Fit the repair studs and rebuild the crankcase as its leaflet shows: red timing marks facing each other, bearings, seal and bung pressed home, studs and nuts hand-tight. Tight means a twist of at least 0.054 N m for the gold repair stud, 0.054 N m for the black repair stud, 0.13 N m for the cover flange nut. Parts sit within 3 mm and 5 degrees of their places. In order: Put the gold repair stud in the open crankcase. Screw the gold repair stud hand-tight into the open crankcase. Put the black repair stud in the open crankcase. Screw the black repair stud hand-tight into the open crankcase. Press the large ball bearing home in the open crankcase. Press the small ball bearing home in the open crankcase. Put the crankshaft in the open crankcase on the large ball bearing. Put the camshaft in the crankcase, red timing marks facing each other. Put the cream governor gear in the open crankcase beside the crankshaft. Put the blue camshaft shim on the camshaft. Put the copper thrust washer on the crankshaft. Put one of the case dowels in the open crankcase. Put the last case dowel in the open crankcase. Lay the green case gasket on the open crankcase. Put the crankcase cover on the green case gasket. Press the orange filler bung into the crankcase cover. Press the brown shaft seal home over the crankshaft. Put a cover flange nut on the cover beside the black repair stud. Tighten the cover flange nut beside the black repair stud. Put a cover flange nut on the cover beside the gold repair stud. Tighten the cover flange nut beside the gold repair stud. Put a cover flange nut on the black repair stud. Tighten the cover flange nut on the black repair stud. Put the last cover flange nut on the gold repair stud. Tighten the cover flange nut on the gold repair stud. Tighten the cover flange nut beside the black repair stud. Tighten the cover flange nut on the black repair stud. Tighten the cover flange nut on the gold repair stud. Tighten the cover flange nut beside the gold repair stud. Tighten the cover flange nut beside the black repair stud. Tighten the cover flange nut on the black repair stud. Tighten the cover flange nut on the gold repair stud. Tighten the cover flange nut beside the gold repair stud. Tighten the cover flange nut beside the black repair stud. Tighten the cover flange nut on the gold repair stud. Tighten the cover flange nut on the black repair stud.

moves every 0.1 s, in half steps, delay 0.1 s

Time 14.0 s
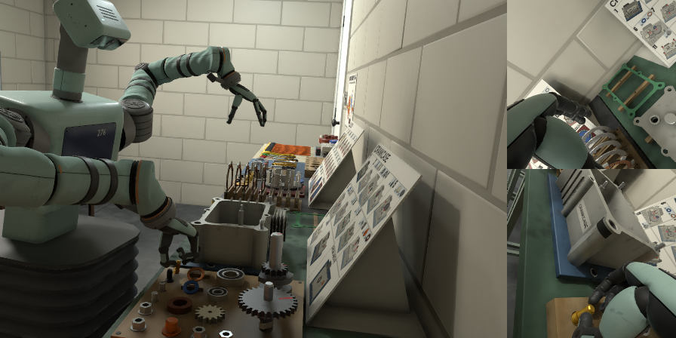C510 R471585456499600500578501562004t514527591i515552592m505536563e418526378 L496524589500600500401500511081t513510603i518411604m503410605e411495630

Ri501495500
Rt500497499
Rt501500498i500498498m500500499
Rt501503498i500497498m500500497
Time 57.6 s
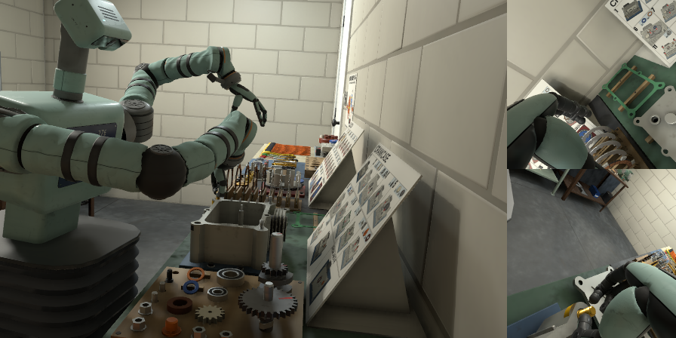C510 R482567528499600499458501591008t515525590i515554592m505536562e463536444 L496524589500600500401500511081t513510603i518411604m503410605e411496630

R494496500498410500500
R496498498498454500500
hold
hold
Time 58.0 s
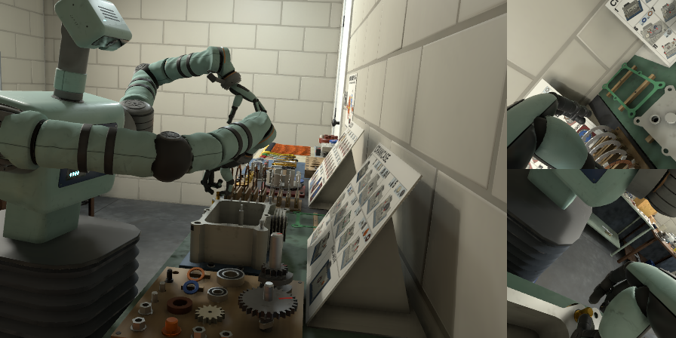C510 R482567528499600500412499548009t515524590i515554592m505537562e463532461 L496524589500600500401500511081t513510603i518411604m503410605e411496630

R498496498500500498500
Rt500501500
hold
Rt500505500i500495500
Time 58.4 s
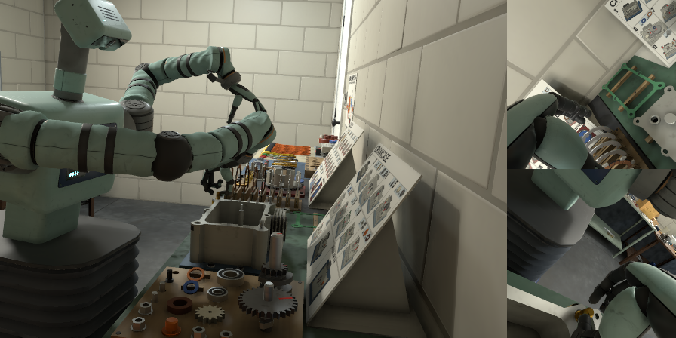C510 R482567528500600500412500548009t515524590i515554592m505537562e463532461 L496524589500600500401500511081t513510603i518411604m503410605e411496630

Rt499500500
Ri500495500
R496498498t500499500i501495500
Ri501495500
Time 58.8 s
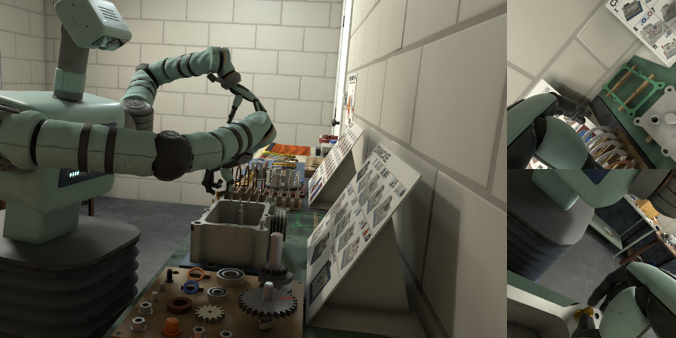C510 R482567528500600499412500548006t514525591i515550592m505537562e463532461 L496524589500600500401500511081t513510603i518411604m503410605e411496630

Ri500495500
Ri500497500
Rt500503499i500499499
Rt501507497i501496496m500500498
